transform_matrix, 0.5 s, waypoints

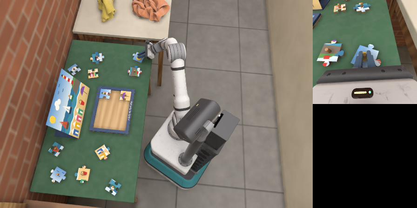R 599 -283 27, 64 47 -61, 59 -81 0, 12. Base. Camera -77 502 1560, 21 -33 -92, -82 -57 1
matrix: 0.489 0.587 0.645 0.599 0.356 -0.809 0.467 -0.283 0.796 0.001 -0.605 0.027; gripper: 0.012
base: 0.000 0.000 0.000

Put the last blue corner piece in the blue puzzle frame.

matrix: 0.493 0.586 0.644 0.599 0.356 -0.811 0.465 -0.281 0.794 0.000 -0.608 0.043; gripper: 0.000
